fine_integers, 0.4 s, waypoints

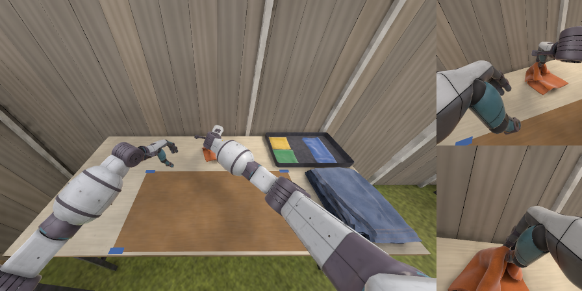R 935 13 896, 48 3 -88, 81 -39 43, 2, tips 15 43 153, 29 63 155, 6 68 156. L 674 250 965, 16 -39 -91, -98 1 -18, 71, tips 21 -12 153, 30 -103 154, 6 -104 154. Base. Head 0 42. Camera 121 0 1549, 74 0 -67, 0 -100 0
93462,1349,89554,23550,15662,6233,207,1452,4290,15339,2898,6284,15489,575,6789,15627,67378,24983,96453,20212,-21076,6021,7106,2117,-1210,15324,3013,-10344,15436,560,-10368,15422,0,0,0,-12,7323

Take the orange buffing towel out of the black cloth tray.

92318,1063,87108,23523,16179,6024,0,2348,7018,14424,2865,4571,14740,670,5640,15056,67379,24970,96482,20214,-21080,6022,7151,2127,-1184,15323,3009,-10351,15437,564,-10415,15424,2,-15,0,-12,7308
